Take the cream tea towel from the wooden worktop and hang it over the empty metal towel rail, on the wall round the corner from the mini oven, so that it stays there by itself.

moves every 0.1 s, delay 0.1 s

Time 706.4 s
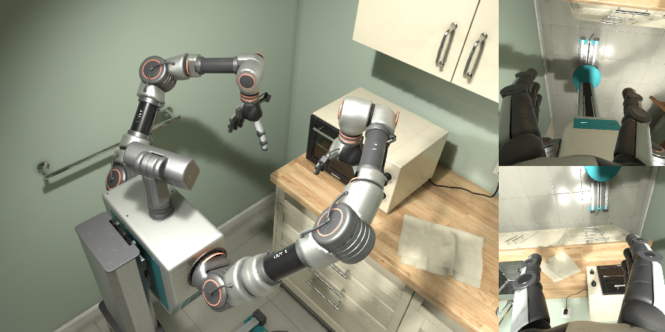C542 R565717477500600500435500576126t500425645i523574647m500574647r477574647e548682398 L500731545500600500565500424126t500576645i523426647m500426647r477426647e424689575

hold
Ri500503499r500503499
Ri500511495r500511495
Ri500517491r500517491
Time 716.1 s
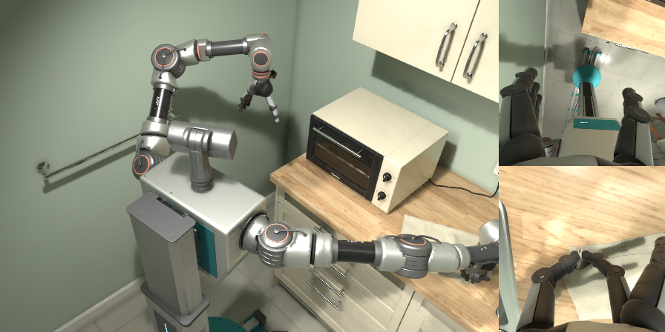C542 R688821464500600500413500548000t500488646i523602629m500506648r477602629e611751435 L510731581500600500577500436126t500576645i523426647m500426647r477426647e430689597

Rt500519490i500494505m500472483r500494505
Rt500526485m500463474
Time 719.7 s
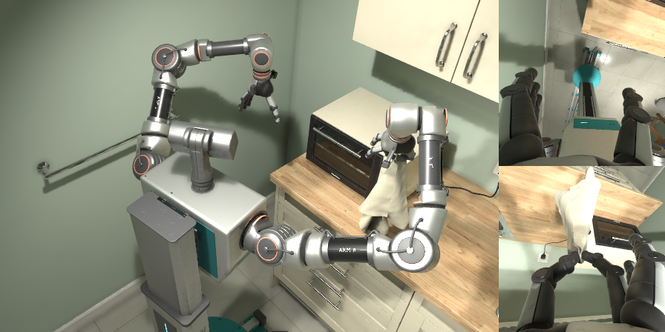C542 R605711502524587542413500549000t500489645i523577645m500506647r477577645e597711411 L510731581500600500577500436126t500576645i523426647m500426647r477426647e430689597

R460469514505500498500
R461468514505499497500
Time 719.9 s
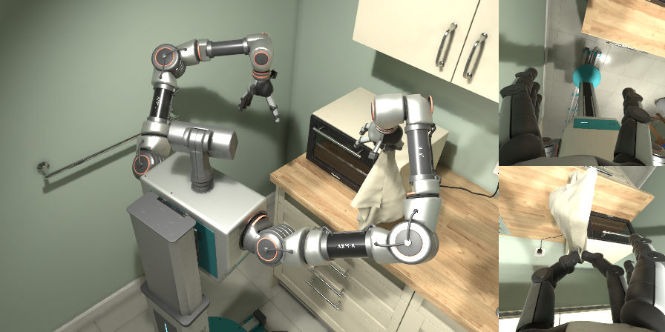C542 R598706504525586545413500549000t500489645i523577645m500506647r477577645e596708413 L510731581500600500577500436126t500576645i523426647m500426647r477426647e430689597

R460467515506499497500
R460468515506500498500e485472513
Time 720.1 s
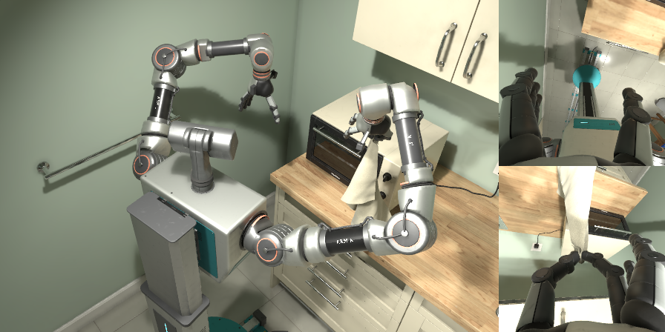C542 R587697508528583549413500549000t500489645i523577645m500506647r477577645e593700418 L510731581500600500577500436126t500576645i523426647m500426647r477426647e430689597

R461469514505500498500e483471513
R465472512505500498500e484475513
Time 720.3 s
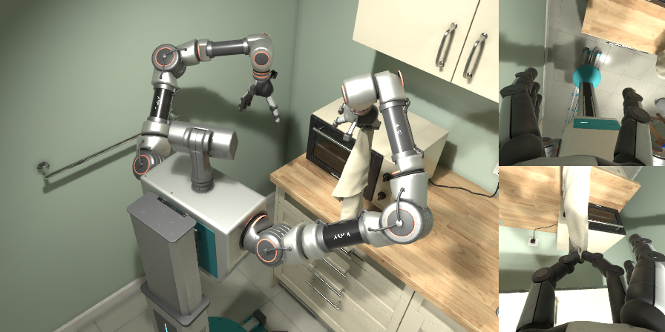C542 R581692511529581551413500549000t500489645i523577645m500506647r477577645e591696419 L510731581500600500577500436126t500576645i523426647m500426647r477426647e430689597

R471476511504499498500e486479511
R478481509503499498500
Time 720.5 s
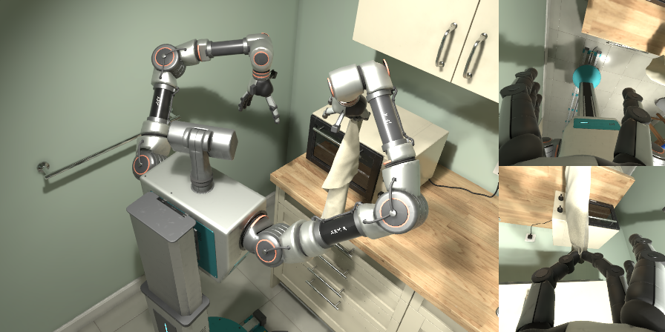C542 R572684514530578554413500549000t500489645i523577645m500506647r477577645e586688423 L510731581500600500577500436126t500576645i523426647m500426647r477426647e430689597

R484486506503500499500
R490492503
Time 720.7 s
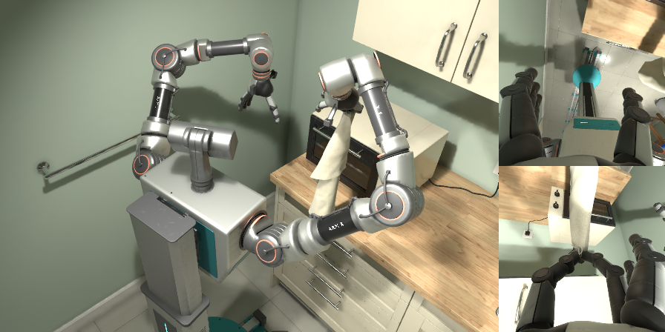C542 R568681516531577556413500549000t500489645i523577645m500506647r477577645e584685425 L510731581500600500577500436126t500576645i523426647m500426647r477426647e430689597

R496497501
hold
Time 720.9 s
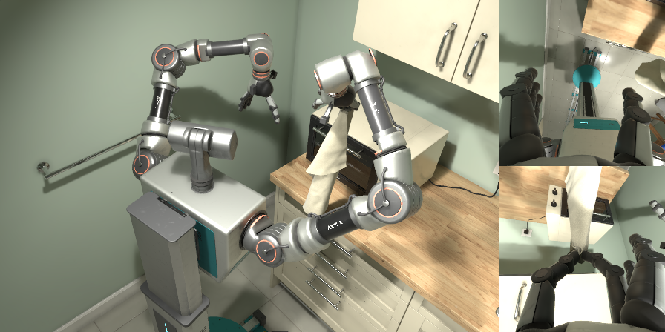C542 R567680516531577556413500549000t500489645i523577645m500506647r477577645e583685426 L510731581500600500577500436126t500576645i523426647m500426647r477426647e430689597

R500500500
hold
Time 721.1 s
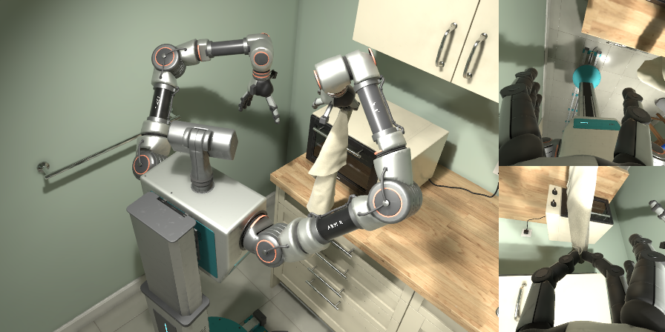C542 R567680516531577556413500549000t500489645i523577645m500506647r477577645e583685426 L510731581500600500577500436126t500576645i523426647m500426647r477426647e430689597

hold
hold
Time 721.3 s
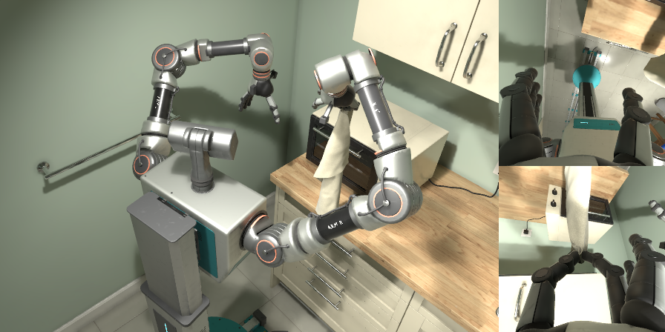C542 R567680516531577556413500549000t500489645i523577645m500506647r477577645e583685426 L510731581500600500577500436126t500576645i523426647m500426647r477426647e430689597

hold
hold
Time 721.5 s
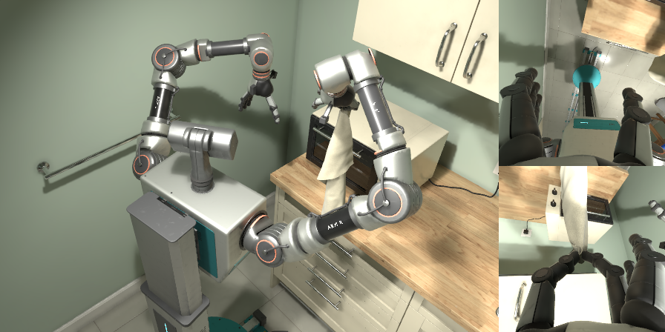C542 R567680516531577556413500549000t500489645i523577645m500506647r477577645e583685426 L510731581500600500577500436126t500576645i523426647m500426647r477426647e430689597

hold
B500500502
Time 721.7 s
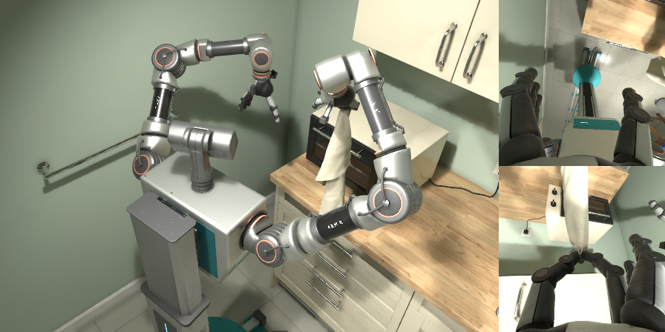C542 R567680516531577556413500549000t500489645i523577645m500506647r477577645e583685426 L510731581500600500577500436126t500576645i523426647m500426647r477426647e430689597

B500500507
B500500514
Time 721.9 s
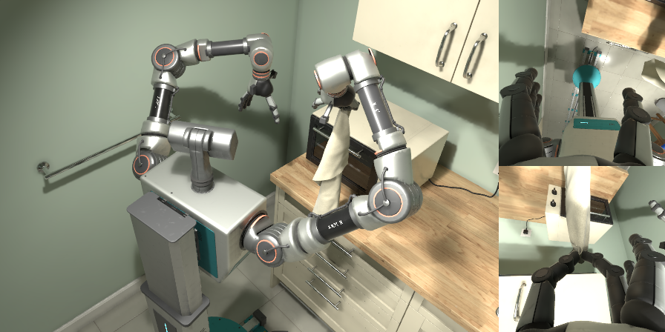C542 R567680517531577557412499548000t500489645i523577645m500506647r477577645e583685427 L509731581500600500578500437126t500576645i523426647m500426647r477426647e429689597

B499500521
B499500528
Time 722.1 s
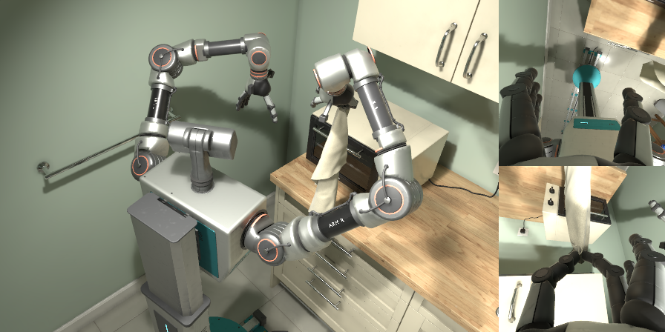C542 R565680520529577557411499545000t500489645i523577645m500506647r477577645e585685430 L506731582500600500580500439126t500576645i523426647m500426647r477426647e425689596

B500500535
B500500542
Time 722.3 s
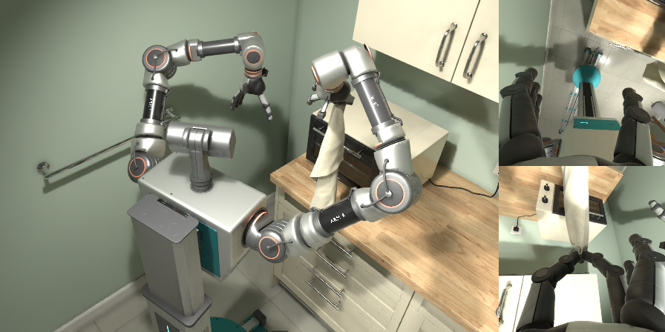C542 R563680524527577558409500542000t500489645i523577645m500506647r477577645e586685433 L502731584500600500582500442126t500576645i523426647m500426647r477426647e422689595

B499500548
B499500553
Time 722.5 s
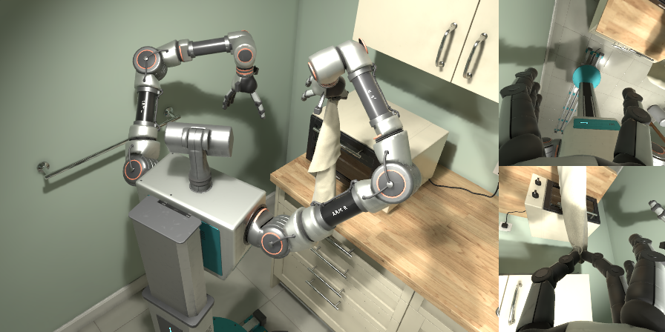C542 R558681533521577560406500534000t500489645i523577645m500506647r477577645e589685446 L492731588500600500586500450126t500576645i523426647m500426647r477426647e410689591

B499500558
B499501563
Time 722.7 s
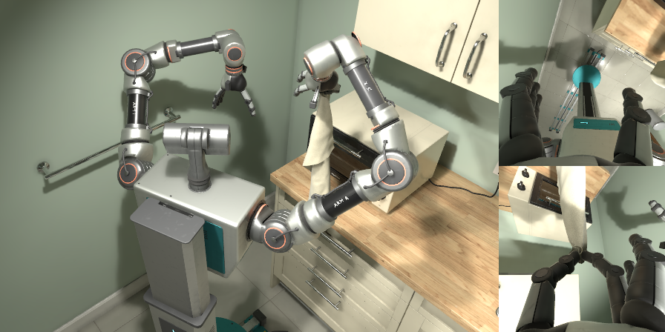C542 R552680542516577562403500526000t500489645i523577645m500506647r477577645e590685458 L481731590500600500591500458126t500576645i523426647m500426647r477426647e399689586

B499501568
B498500572
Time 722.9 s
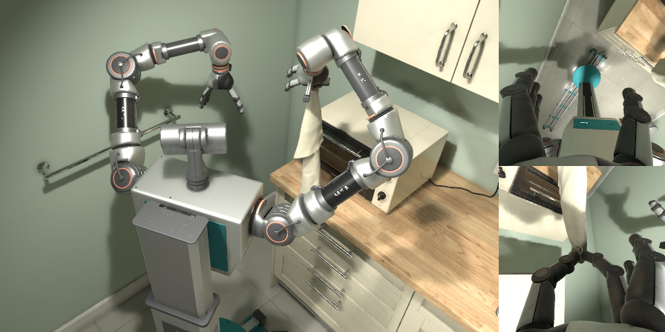C542 R546680549511577563402499518000t500489645i523577645m500506647r477577645e591685465 L472731591500600500594500465126t500576645i523426647m500426647r477426647e393689583

B498501575
B499501578
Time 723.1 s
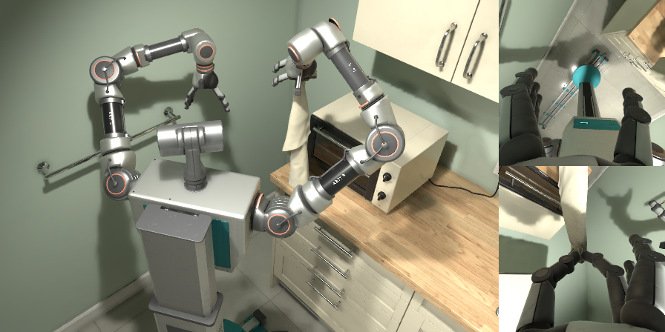C542 R534681561502577564400500504000t500489645i523577645m500506647r477577645e589684487 L454731592500600500598500478126t500576645i523426647m500426647r477426647e375689570

B499501580
B499501582
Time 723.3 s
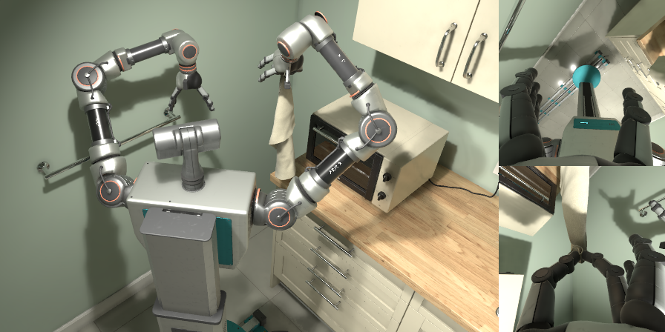C542 R522680569494577564400500492000t500489645i523577645m500506647r477577645e586684503 L439731591500600500600500491126t500576645i523426647m500426647r477426647e363689559

B498501583
B499501583
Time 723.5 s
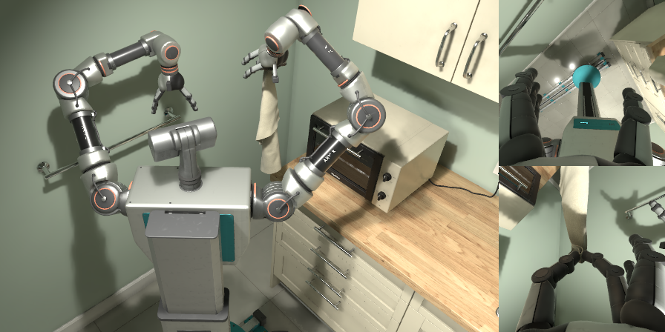C542 R508681577486577563402500479000t500489645i523577645m500506647r477577645e581684519 L423731588500600500600500503126t500576645i523426647m500426647r477426647e352689546

R500499499501500500500 B499502583
R500500500 B499502582
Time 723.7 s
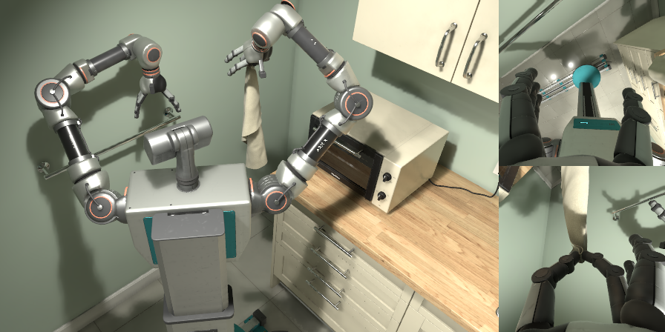C542 R498680581480577561405500470000t500489645i523577645m500506647r477577645e577684527 L412731584500600500599500513126t500576645i523426647m500426647r477426647e348689540

B499502581
B499501579
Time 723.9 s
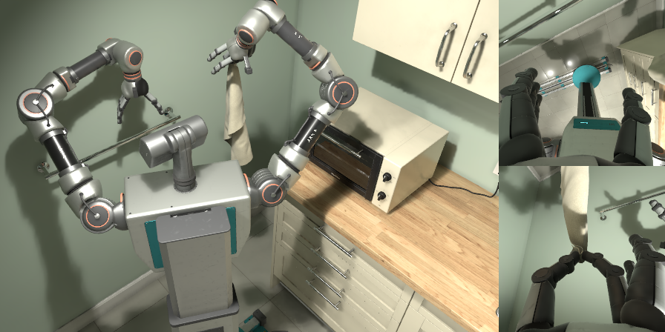C542 R479681586471576558411500455000t500489645i523577645m500506647r477577645e564685549 L394731575500600500596500528126t500576645i523426647m500426647r477426647e336689518

B499501576
B500501573
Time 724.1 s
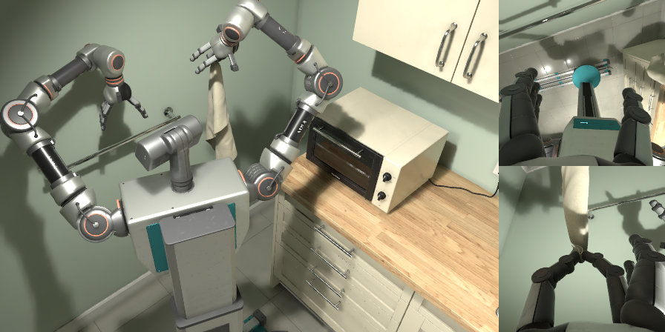C542 R465681588464576554417500445000t500489645i523577645m500506647r477577645e554685561 L382731567500600500592500539126t500576645i523426647m500426647r477426647e331689503

B500501569
B500501565
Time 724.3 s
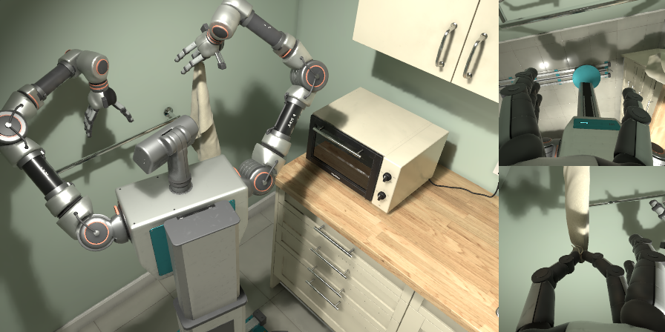C542 R452680588459576550423500436000t500489645i523577645m500506647r477577645e543685571 L372731559500600500587500549126t500576645i523426647m500426647r477426647e328689490

B500502560
B499501555
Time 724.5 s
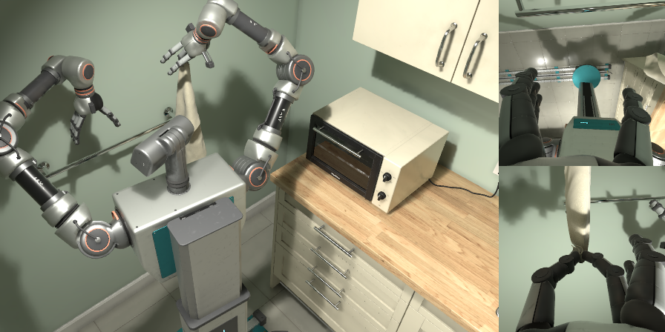C542 R441681588454576546429500429000t500489645i523577645m500506647r477577645e533685579 L364731550500600500582500557126t500576645i523426647m500426647r477426647e326689477

B499501549
B501501544
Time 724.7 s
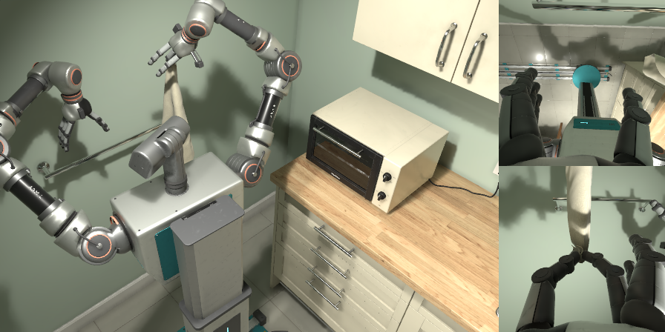C542 R433681586452576543434500425000t500489645i523577645m500506647r477577645e528685582 L359731544500600500579500562126t500576645i523426647m500426647r477426647e326689472

B501501538
B499500531
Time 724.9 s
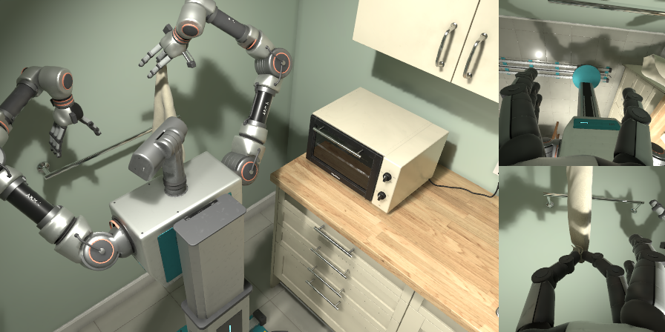C542 R424680584448576539440500420000t500489645i523577645m500506647r477577645e517685588 L353731537500600500573500568126t500576645i523426647m500426647r477426647e326689459

B499500524
B501500517
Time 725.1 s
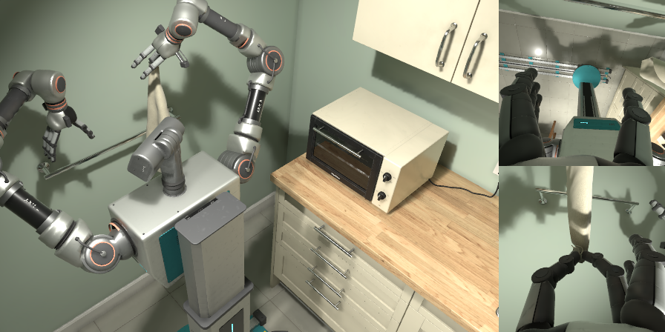C542 R420681583447576537443500418000t500489645i523577645m500506647r477577645e512685590 L350731533500600500571500571126t500576645i523426647m500426647r477426647e327689454

B501500510
hold
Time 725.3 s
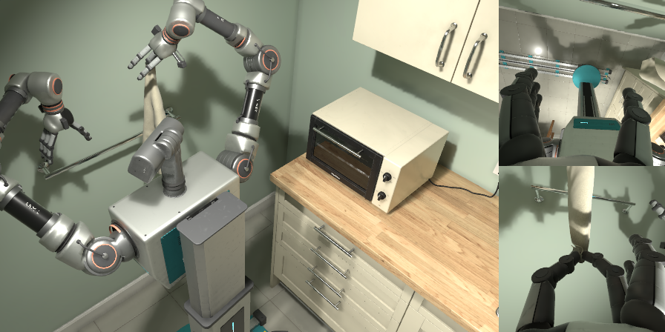C542 R418680582446576536444500417000t500489645i523577645m500506647r477577645e510685592 L350730531500600500570500572126t500576645i523426647m500426647r477426647e327689452

hold
hold
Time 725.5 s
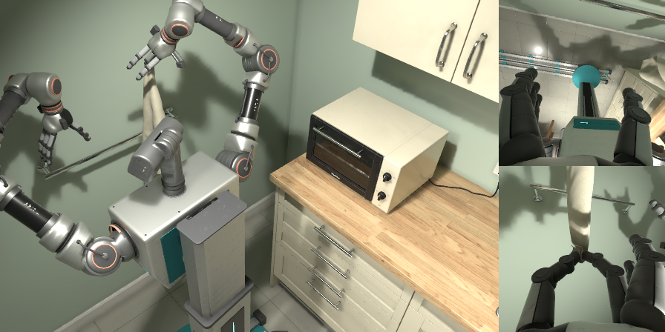C542 R418681583446576536444500417000t500489645i523577645m500506647r477577645e510685592 L349731531500600500570500572126t500576645i523426647m500426647r477426647e327689452

hold
hold
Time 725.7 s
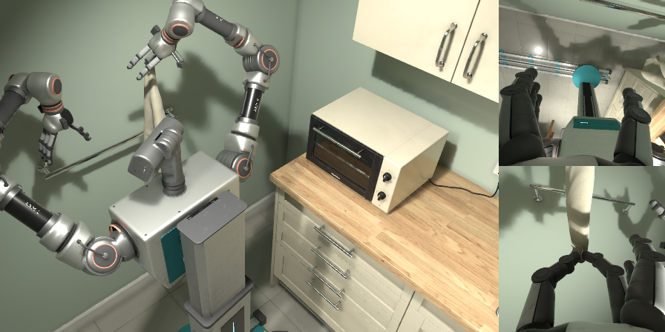C542 R418680583446576536444500417000t500489645i523577645m500506647r477577645e510685592 L350731531500600500570500572126t500576645i523426647m500426647r477426647e327689452

hold
hold
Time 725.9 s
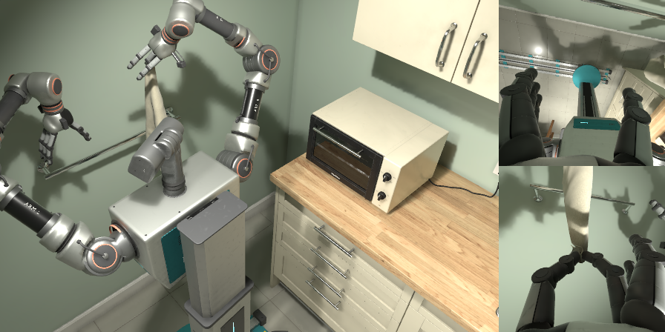C542 R418680583446576536444500417000t500489645i523577645m500506647r477577645e510685592 L349731531500600500570500572126t500576645i523426647m500426647r477426647e327689452

hold
hold
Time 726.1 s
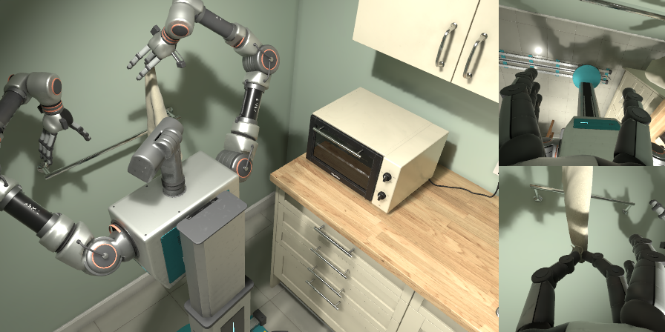C542 R418681583446576536444500417000t500489645i523577645m500506647r477577645e510685592 L349731531500600500570500572126t500576645i523426647m500426647r477426647e327689452

hold
hold
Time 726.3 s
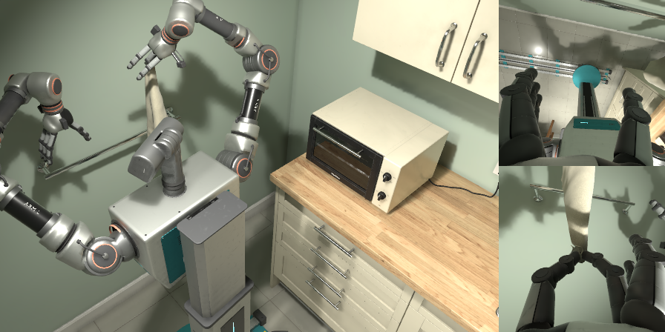C542 R418680583446576536444500417000t500489645i523577645m500506647r477577645e510685592 L350731531500600500570500572126t500576645i523426647m500426647r477426647e327689452

hold
hold
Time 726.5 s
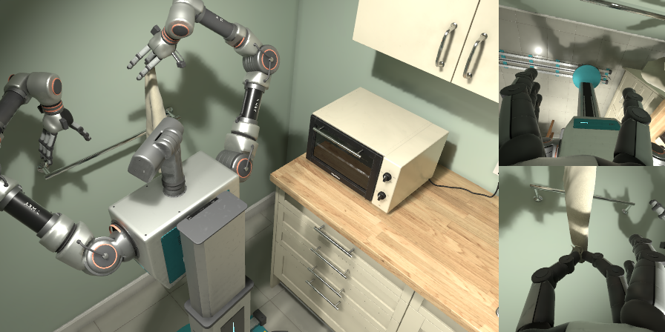C542 R418680583446576536444500417000t500489645i523577645m500506647r477577645e510685592 L349731531500600500570500572126t500576645i523426647m500426647r477426647e327689452

hold
hold
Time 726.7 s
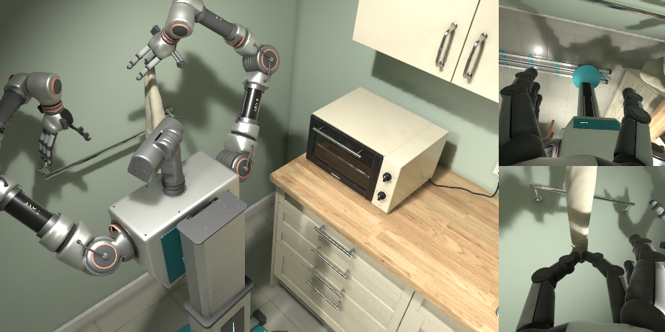C542 R418681583446576536444500417000t500489645i523577645m500506647r477577645e510685592 L349731531500600500570500572126t500576645i523426647m500426647r477426647e327689452

hold
hold
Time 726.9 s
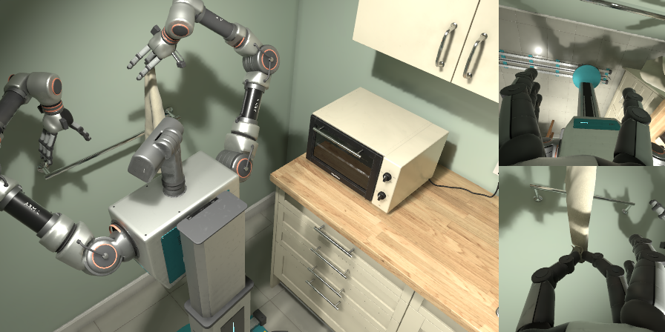C542 R418680583446576536444500417000t500489645i523577645m500506647r477577645e510685592 L350731531500600500570500572126t500576645i523426647m500426647r477426647e327689452

hold
hold
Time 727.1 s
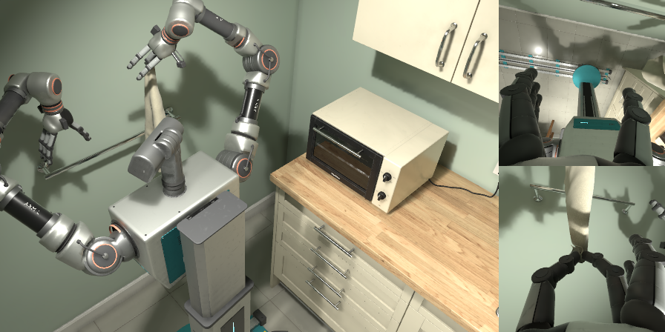C542 R418680583446576536444500417000t500489645i523577645m500506647r477577645e510685592 L349731531500600500570500572126t500576645i523426647m500426647r477426647e327689452

hold
hold
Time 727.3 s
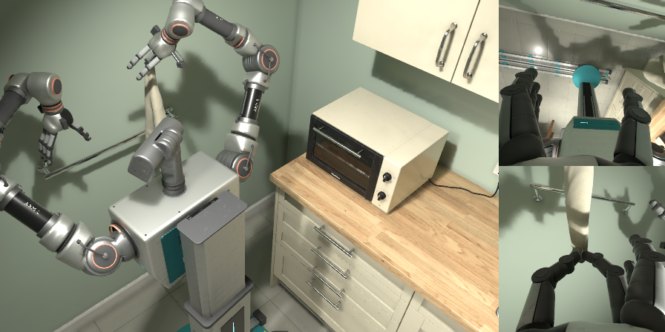C542 R418680583446576536444500417000t500489645i523577645m500506647r477577645e510685592 L349731531500600500570500572126t500576645i523426647m500426647r477426647e327689452

hold
hold
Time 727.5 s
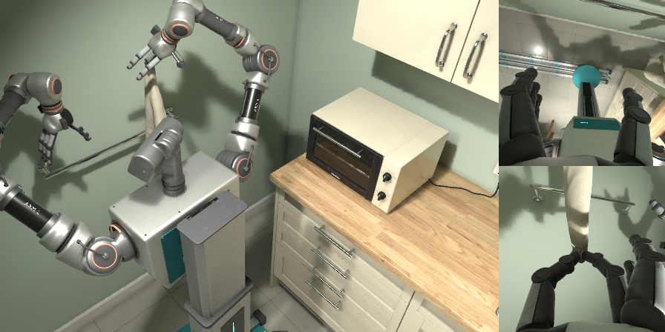C542 R418680583446576536444500417000t500489645i523577645m500506647r477577645e510685592 L349731531500600500570500572126t500576645i523426647m500426647r477426647e327689452

hold
hold
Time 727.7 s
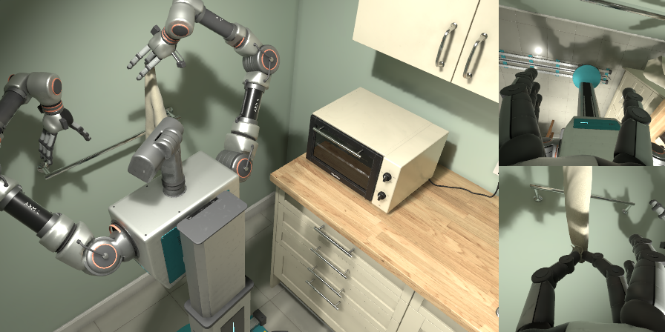C542 R418680583446576536444500417000t500489645i523577645m500506647r477577645e510685592 L349731531500600500570500572126t500576645i523426647m500426647r477426647e327689452

hold
hold
